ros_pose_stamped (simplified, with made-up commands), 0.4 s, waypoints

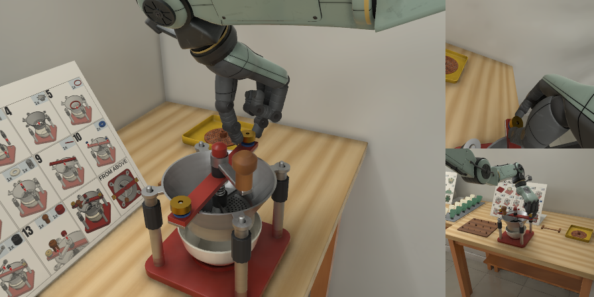R 704 -26 188, 0 0 -100, -36 -93 0, 9, tips 20 36 148, 21 74 150, 8 54 76, -14 51 67. Base. Camera 387 444 482, 54 -68 -50, -79 -61 -2
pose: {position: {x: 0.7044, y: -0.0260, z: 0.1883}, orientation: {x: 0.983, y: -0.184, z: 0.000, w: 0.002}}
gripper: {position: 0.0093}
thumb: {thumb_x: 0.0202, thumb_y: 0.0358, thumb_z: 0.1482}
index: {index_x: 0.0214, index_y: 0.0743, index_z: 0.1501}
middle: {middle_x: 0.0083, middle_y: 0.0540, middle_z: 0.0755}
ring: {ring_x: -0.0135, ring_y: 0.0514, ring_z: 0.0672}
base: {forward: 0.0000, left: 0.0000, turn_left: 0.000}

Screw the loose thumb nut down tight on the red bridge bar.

pose: {position: {x: 0.7043, y: -0.0260, z: 0.1882}, orientation: {x: 0.985, y: -0.175, z: -0.001, w: 0.002}}
gripper: {position: 0.0096}
thumb: {thumb_x: 0.0195, thumb_y: 0.0357, thumb_z: 0.1482}
index: {index_x: 0.0214, index_y: 0.0754, index_z: 0.1501}
middle: {middle_x: 0.0083, middle_y: 0.0541, middle_z: 0.0755}
ring: {ring_x: -0.0135, ring_y: 0.0506, ring_z: 0.0677}
base: {forward: 0.0001, left: 0.0000, turn_left: 0.000}
